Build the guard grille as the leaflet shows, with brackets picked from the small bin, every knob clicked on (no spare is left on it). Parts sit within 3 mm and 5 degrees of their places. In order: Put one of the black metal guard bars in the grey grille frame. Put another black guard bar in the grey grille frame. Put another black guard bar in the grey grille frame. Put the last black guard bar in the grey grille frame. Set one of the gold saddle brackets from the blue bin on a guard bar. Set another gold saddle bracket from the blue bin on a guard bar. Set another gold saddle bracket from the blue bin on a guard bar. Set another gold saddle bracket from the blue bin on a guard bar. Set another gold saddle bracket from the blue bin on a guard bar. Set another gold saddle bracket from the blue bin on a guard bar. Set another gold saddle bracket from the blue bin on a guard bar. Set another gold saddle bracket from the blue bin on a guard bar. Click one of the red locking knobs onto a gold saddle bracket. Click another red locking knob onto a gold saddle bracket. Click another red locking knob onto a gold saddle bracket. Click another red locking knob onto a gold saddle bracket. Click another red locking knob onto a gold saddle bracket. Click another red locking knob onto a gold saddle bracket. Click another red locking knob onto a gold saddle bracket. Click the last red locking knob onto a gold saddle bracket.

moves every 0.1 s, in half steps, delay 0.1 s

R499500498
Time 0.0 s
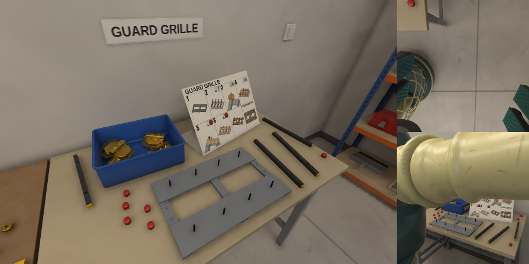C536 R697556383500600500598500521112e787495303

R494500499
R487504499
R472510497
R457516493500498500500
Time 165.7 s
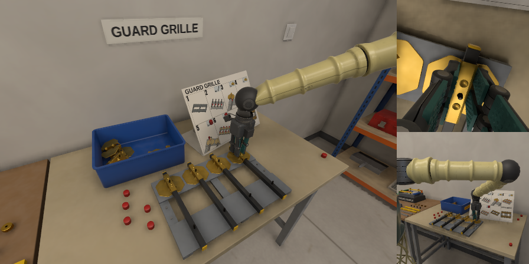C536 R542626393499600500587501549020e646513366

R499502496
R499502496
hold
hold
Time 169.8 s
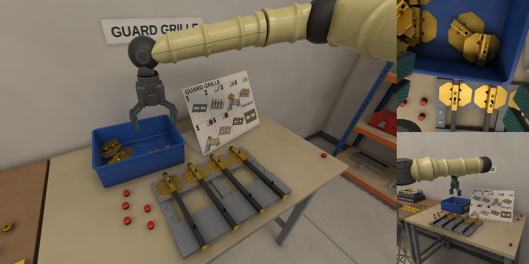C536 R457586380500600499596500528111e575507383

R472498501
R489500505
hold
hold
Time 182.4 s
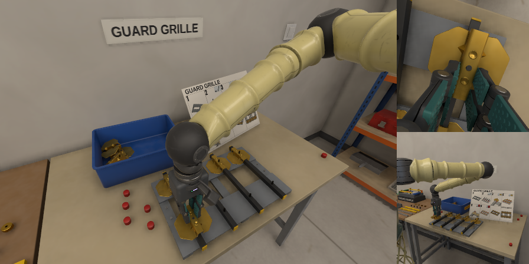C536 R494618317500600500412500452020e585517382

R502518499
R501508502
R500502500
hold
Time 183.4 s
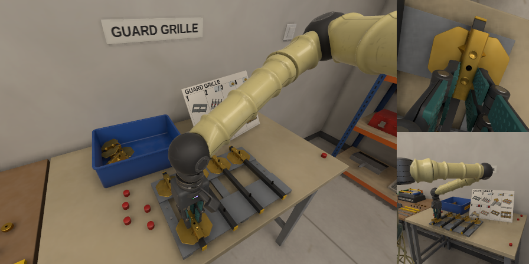C536 R495621317500600500412500452020e585518382

R500504500
R500502500
hold
hold
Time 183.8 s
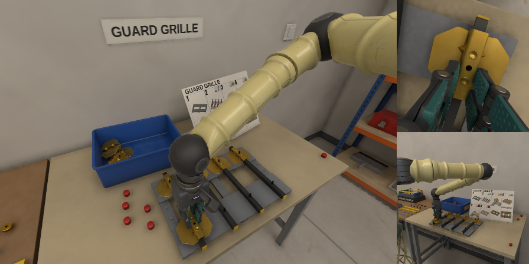C536 R495622318500600500412500452020e585518382

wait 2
R501500497
hold
R501502497
R501504497
R501508497e499510498
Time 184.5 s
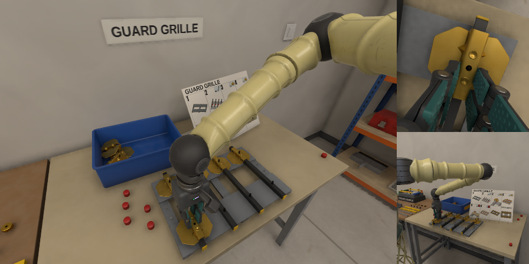C536 R495622317500600500412500452020e585518382

R501512497
R500498500
R500496500
R499494498
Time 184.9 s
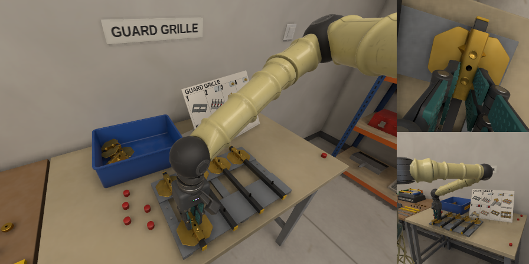C536 R495623317500600500412500452020e585519382

hold
hold
hold
hold
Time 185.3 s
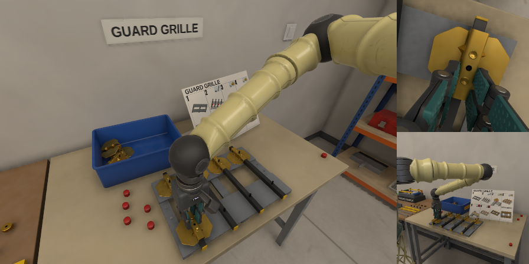C536 R495623317500600500412500452020e585519382

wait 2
R500502500
R500504500
R499506498500498500500
R501506497
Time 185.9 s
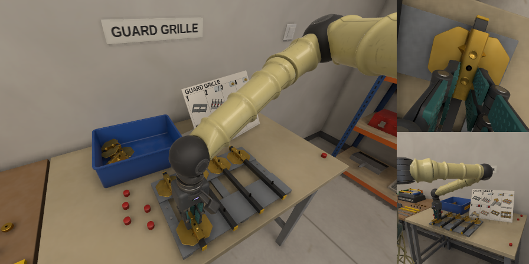C536 R495623317500600500412500452020e584519382

R501506497
R502508499
R502508499
R501508497
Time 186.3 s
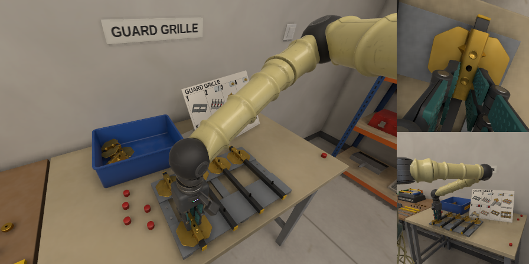C536 R494625317500600500413500451020e584520382

R501506497
R502506499
R502504499
R500504500
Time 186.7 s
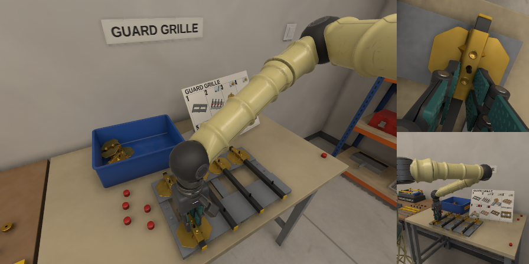C536 R494627317500600500413500451020e583520382

hold
R502504499
hold
hold
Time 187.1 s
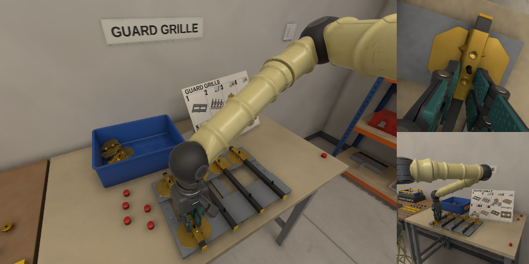C536 R494627317500600500413500451020e583520382

R500498500500500500500
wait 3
R499500498500500500516
hold
hold
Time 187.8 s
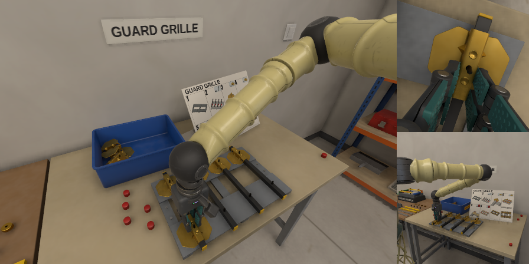C536 R494627317500600500413500451032e583520382

hold
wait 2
R502492499
R504482499
R504462499500500500505
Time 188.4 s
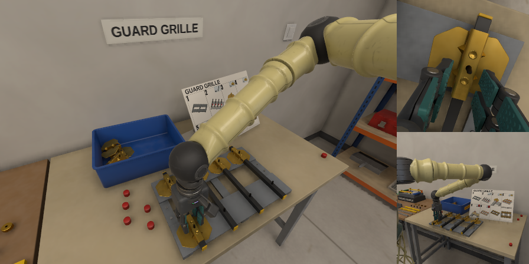C536 R495626317500600500413500451036e584520382

R499444503500500500506
R493428514
R485424532500502500506
R475438560
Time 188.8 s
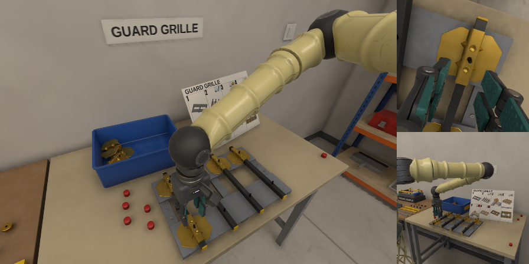C536 R493611321499600500413500451048e590514382

R468454583501502497506
R465460592
R464458591500504500506
R464462591e511496498
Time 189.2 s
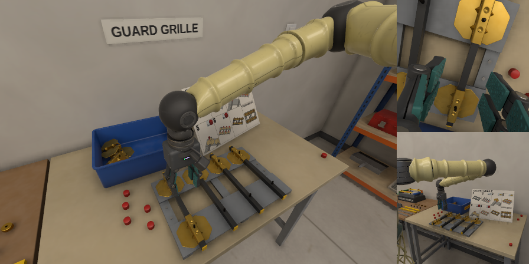C536 R487603337501600500412500452057e594511382

R465472592503502501503
R463482594503502501500
R460488596
R459494598500502500500
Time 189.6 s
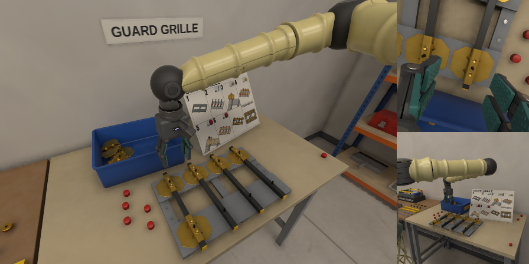C536 R478597361500600500411500454063e593510382

R461500600500502500505
R462504599503502501500
R465506592503502501500
R471504576
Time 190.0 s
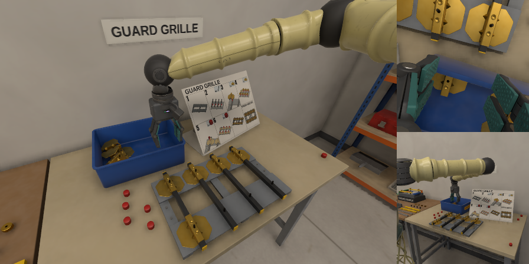C536 R471597380500600499410500455068e586509383

R480504564503502501500
R487502542
R492500524503500501505
R497500509
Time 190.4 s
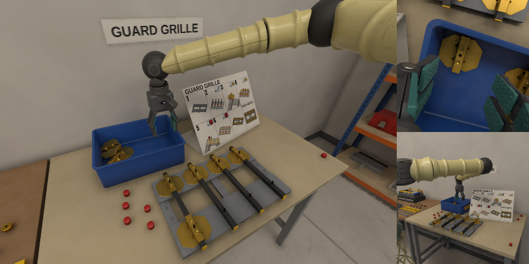C536 R467598393500600500410500456068e582509383

hold
R501498497500500500497
hold
hold
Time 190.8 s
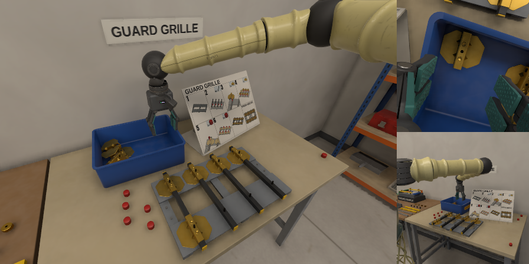C536 R467598393500600500410500456070e582509383

R499500498
hold
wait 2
R501502497500500500497
R502506496500500500487
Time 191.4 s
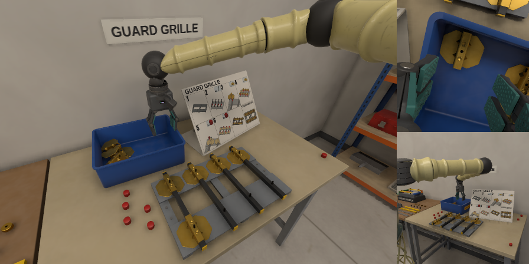C536 R467599393500600500410500456063e582509383

R504514492
R506522491500498500484
R508534487
R512542485500498500489e506520498
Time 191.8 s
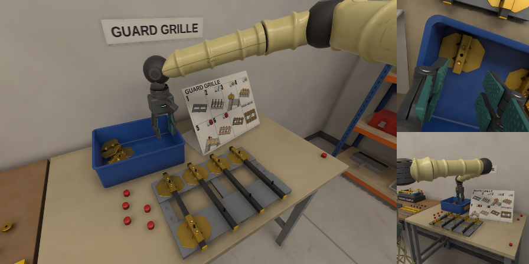C536 R468604391500600500410500455041e582510383

R509548489
R508550495
R506550498
R506546501
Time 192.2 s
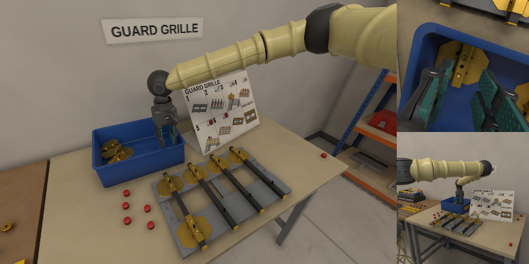C536 R470616390501600500411500455034e582514383

R506538501
R502528499501500502503
R501518497
R501510497
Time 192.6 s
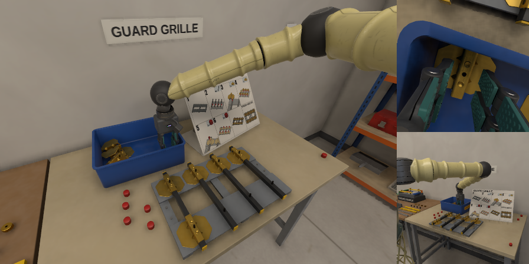C536 R471622390500600500411500455037e581516383

R502504499500500500495
hold
hold
hold
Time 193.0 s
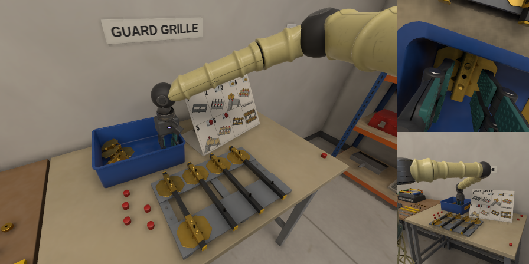C536 R471622390500600500411500455033e581516383

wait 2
R499500498
R499502498
R498506497
R498508497
R499514498
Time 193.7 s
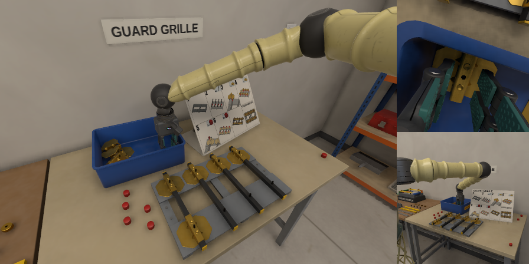C536 R470624390500600500411500455033e580516383

R500518500
R500518500
R502516499
R503516498
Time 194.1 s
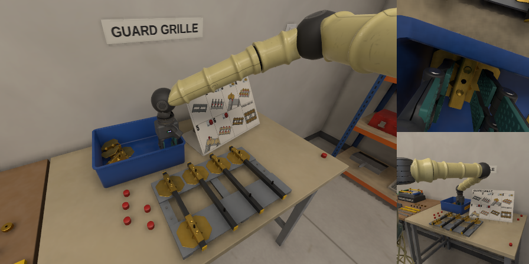C536 R471628390500600500411500455033e578517382

R501512497
R498508497
hold
hold
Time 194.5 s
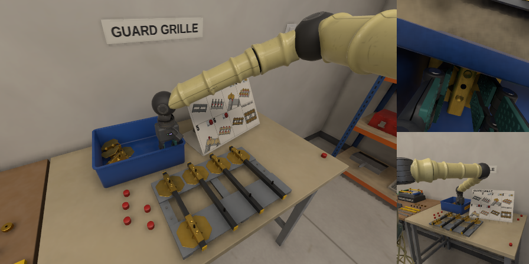C536 R470630390500600500411500455033e578518382

hold
R501500497500500500468
hold
hold
R500498500
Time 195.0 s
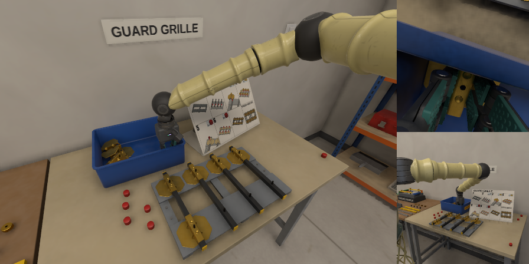C536 R470630390500600500411500455020e578518382

hold
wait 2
R499492498
R497482499
R494466502e507496500
